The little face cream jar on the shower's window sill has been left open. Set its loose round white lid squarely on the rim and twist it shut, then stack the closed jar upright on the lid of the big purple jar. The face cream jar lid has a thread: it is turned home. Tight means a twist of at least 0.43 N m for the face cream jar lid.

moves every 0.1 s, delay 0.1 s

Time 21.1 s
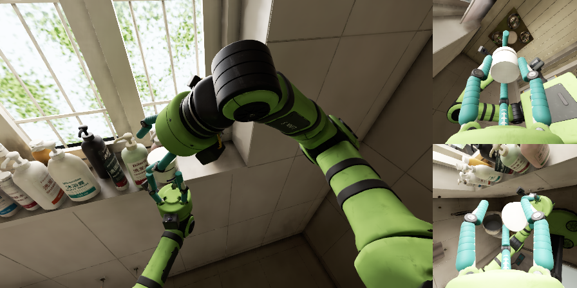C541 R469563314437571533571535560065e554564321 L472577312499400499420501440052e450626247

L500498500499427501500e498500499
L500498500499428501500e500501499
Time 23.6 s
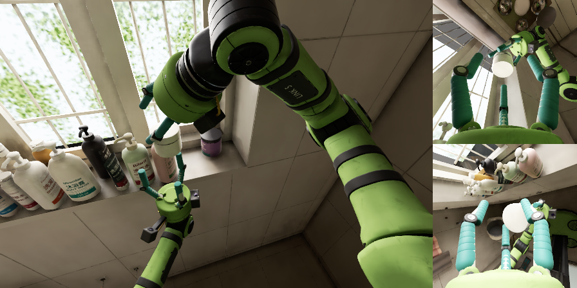C541 R472550326444571542580535548064e556552321 L472576312500400500561500421085e450627246

R517511566501521500500
R517518564501522500500
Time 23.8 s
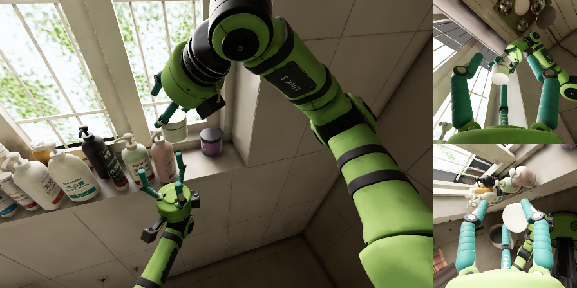C541 R474550334447571547584536541064e557553321 L472576312500400500561500421085e450627246

R517524561501521500500
R516528559501521500500
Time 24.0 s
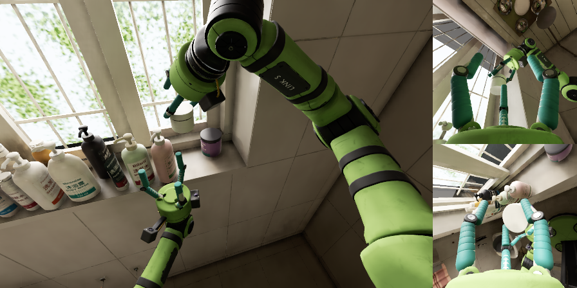C541 R476553345454571553589535530064e559554320 L472576312500400500561500421085e450627246

R516533557500521500500
R516536555500521500500
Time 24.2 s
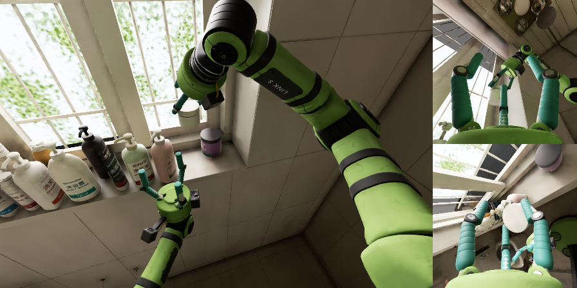C541 R479557355460571558592535519064e560556320 L472576312500400500561500421085e450627246

R516539553500521500500
R516541550501521500500
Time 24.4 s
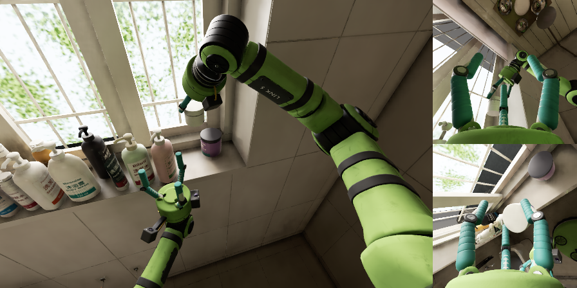C541 R483565366470571563593535505064e559560320 L472576312500400500561500421085e450627246

R515542548501521500500
R515543546501520500500
